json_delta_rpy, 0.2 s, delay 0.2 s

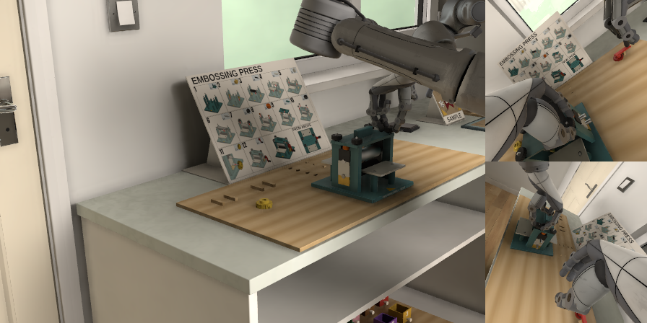R 565 -254 956, 1 0 -100, 51 86 1, 29, tips 15 28 134, 25 73 135, 7 73 135, -11 43 71. L 528 -50 913, 0 1 -100, -100 -2 0, 15, tips 16 -35 134, 25 -65 135, 6 -67 135, -11 -44 66. Base. Camera -282 1229 1281, 69 -67 -29, -70 -71 -3

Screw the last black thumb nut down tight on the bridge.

{"left": {"position": {"x": 0.0, "y": 0.5, "z": -0.1}, "rotation": {"roll": 0.1, "pitch": 0.0, "yaw": -22.8}, "grip": 0.00, "ring": {"ring_x": 0.0, "ring_y": -0.6, "ring_z": -1.9}}}
